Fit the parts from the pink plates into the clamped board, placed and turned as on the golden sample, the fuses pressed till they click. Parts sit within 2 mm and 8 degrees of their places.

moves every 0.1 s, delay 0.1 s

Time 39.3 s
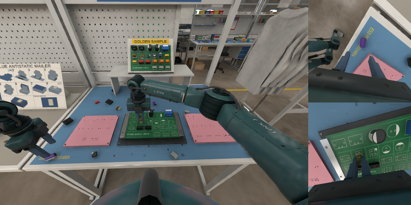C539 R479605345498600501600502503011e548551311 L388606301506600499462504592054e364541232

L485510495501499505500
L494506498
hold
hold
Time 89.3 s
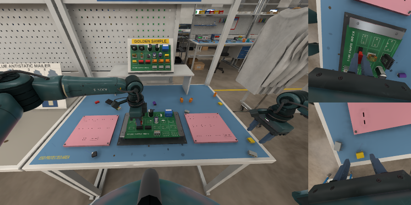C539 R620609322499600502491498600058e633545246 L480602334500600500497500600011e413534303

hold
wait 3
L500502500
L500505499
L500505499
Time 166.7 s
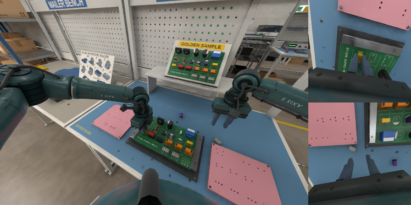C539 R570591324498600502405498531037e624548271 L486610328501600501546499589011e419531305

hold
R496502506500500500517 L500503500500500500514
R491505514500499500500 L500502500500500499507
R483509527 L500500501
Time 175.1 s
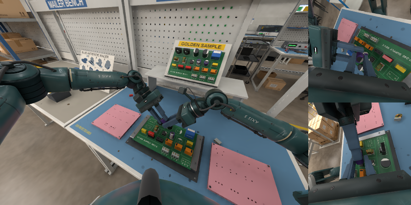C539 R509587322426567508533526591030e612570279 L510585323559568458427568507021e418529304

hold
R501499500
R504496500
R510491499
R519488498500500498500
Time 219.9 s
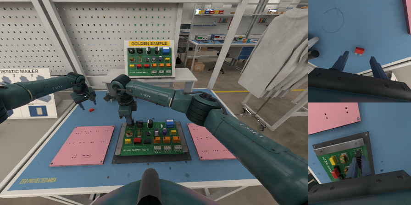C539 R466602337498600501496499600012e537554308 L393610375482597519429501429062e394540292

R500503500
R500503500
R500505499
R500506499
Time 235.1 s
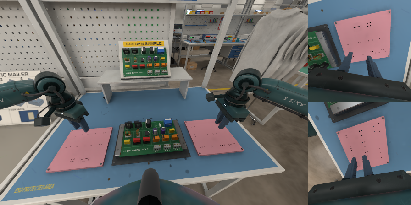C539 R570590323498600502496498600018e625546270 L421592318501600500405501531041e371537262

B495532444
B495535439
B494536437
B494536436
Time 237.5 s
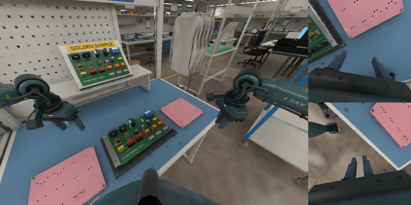C539 R570590323498600502496498600018e625546270 L409592318505600506400505496075e367538251

L441503502505453489500
L441503503504453488500
L443503505503454486500
L447504509503455485500
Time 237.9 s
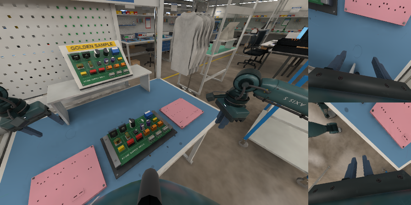C539 R570590323498600502496498600018e625546270 L380594319512597521436524427075e364540232

L455507519502457484500
L464510530501458483500
L472512540500459482500
L477514546500461481500e504501539
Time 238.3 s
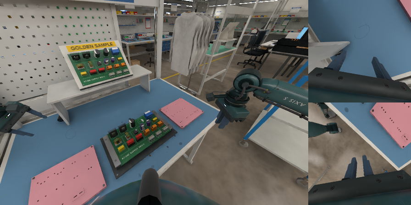C539 R570590323498600502496498600018e625546270 L363596327518593533492534406075e364541235

L481515546500464481500e507502543
L485516542499469483500e510505542
L491516533499478487500e511507535
L497514524500487492500
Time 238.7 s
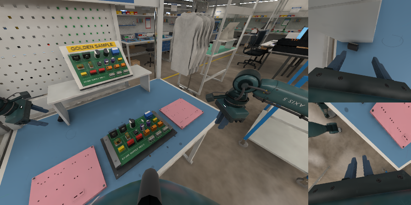C539 R570591323499600502496498600018e625546270 L353603346523587543552526419075e367542253

L501512514500494497500
L502508507
hold
hold
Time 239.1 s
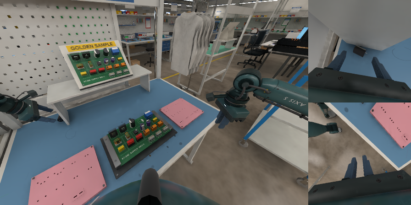C539 R570590323498600502496498600018e625546270 L353608353524586546563522426075e370545261

L501500500
hold
L501501500500500500497
L501503501500502501500
L502505503499504502497
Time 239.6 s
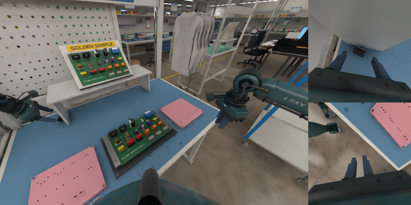C539 R570590323498600502496498600018e625546270 L353608353524586546563522425072e370545261

L504510505499505502500
L504515507500506503497
L504517508500504502500
L504515508500501501497
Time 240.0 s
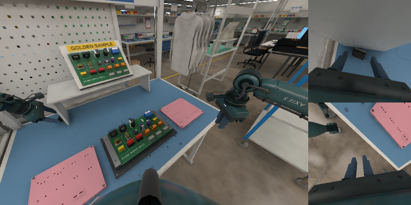C539 R570590323498600502496498600018e625546270 L355615356524587543556524420066e373548267

L504510506
L502506503500500500497
hold
L500501500
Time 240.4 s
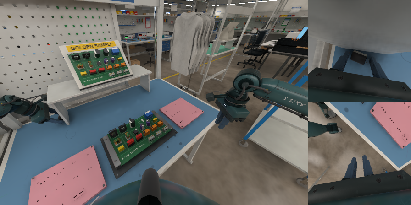C539 R570590323498600502496498600018e625546270 L356618357524587543556524420060e375549269

hold
L500500500500500500497
hold
L500500500500500500497
hold
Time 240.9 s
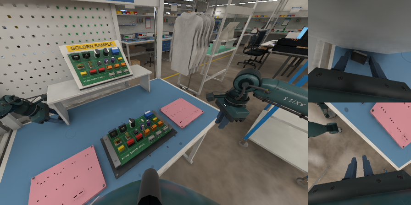C539 R570590323498600502496498600018e625546270 L356618357524587543556524420057e375549269

L500500500500500500497
hold
L500500500500500500497
hold
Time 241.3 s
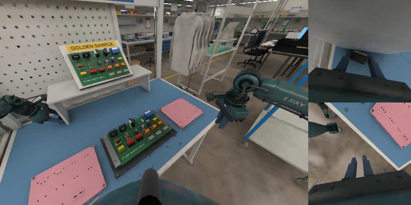C539 R570590323498600502496498600018e625546270 L356618357524587543556524420050e375549269

L500500500500500500497
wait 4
Le500507498
L501500500
Le500510496
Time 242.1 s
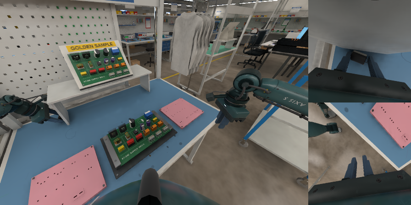C539 R570590323498600502496498600018e625546270 L356618357524587543555524420049e375550269

hold
Le501511499
Le502514498
hold
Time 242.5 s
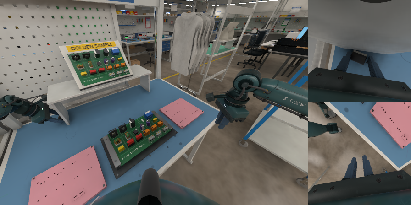C539 R570590323498600502496498600018e625546270 L356618357524587543555524420049e375555268

Le502511500
Le503513500
Le503512501
Le504511501
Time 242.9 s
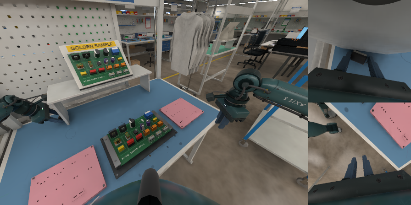C539 R570590323498600502496498600018e625546270 L356618357524587543556524420049e376560267

Le504512502
Le505512502
Le505511502
Le506511503
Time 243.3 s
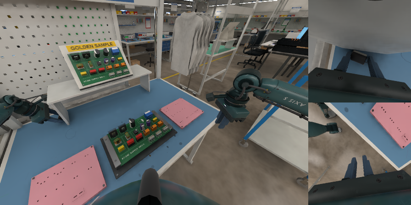C539 R570590323498600502496498600018e625546270 L356618357524587543555524420049e378565268

Le507511504
Le507511505
Le508511505
Le509511506
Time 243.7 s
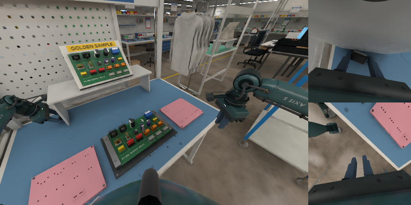C539 R570590323498600502496498600018e625546270 L356618357524587543555524420049e381570269

Le510510507
Le510509507
Le509507507
L500499499
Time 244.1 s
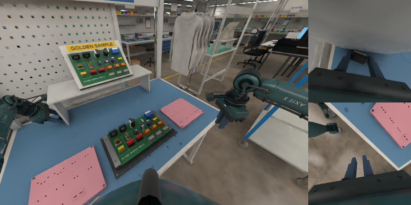C539 R570590323498600502496498600018e625546270 L356618357524587543555524420049e385574272

L500498496
L501497489500499500500
L503498482500498500500
L504499478500497500500
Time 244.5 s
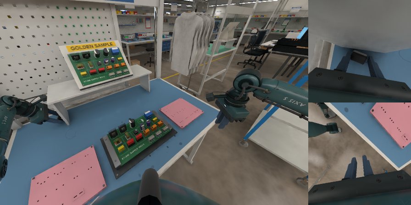C539 R570590323498600502496498600018e625546270 L356617355524587543556524421049e385577270

L505499476500497499500e497518472
L506500476500496499500
L507501476500495500500
L508500477499491500500
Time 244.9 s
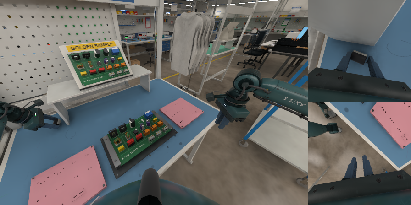C539 R570590323498600502496498600018e625546270 L358616343521587545561524424049e383586253

L510501477498487500500
L512501477499484500500
L513501477499483499500
L513501477499483499500
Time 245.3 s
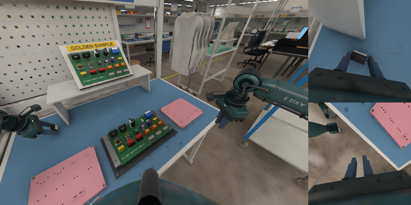C539 R570590323498600502496498600018e625546270 L362616334512588546573524436049e384591243

L512501478500483500500
L512501479501483500500
L511502480501484500500
L508502485500489499500
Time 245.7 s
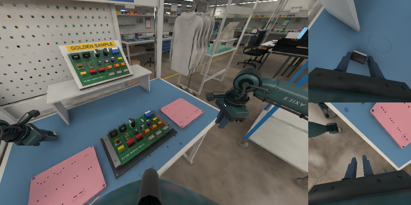C539 R570590323498600502496498600018e625546270 L368617325500587549587524457049e389597232

L504502493500494499500
L501501498
L501501499
hold
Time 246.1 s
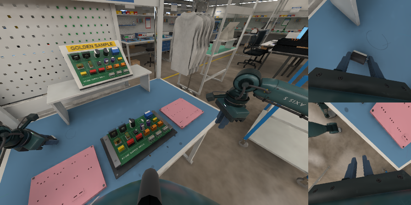C539 R570590323498600502496498600018e625546270 L370617320494587549592524468049e392600228

hold
L500501500500500500510
hold
hold
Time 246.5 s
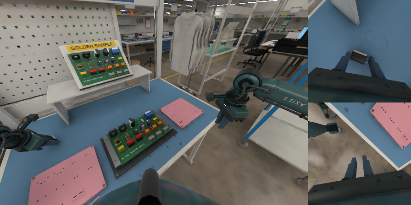C539 R570590323498600502496498600018e625546270 L370617320494587549592524468057e393600227

hold
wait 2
L501499499
L501493496
L500487492500501501500
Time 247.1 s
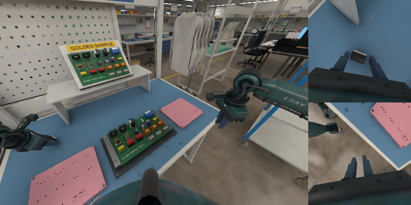C539 R570590323498600502496498600018e625546270 L370617320495587549592524468059e393600227

L501483490498505503500
L502482490496511507503
L502487494493521514500
L503492498490530519500
